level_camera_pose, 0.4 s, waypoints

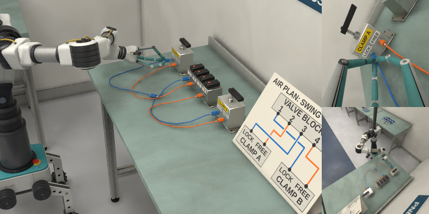R -3 1020 1927, 87 36 34, -34 93 -14, 3, tips 0 -6 197, 9 3 199, -8 2 199. Base. Camera 1947, -1 56 83, 100 1 0
R499755732587536534466593486003t500500500i500500500m500500500 B500500500

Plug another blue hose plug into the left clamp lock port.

R503754733587537534466593486000t500502500i493498498m508498497
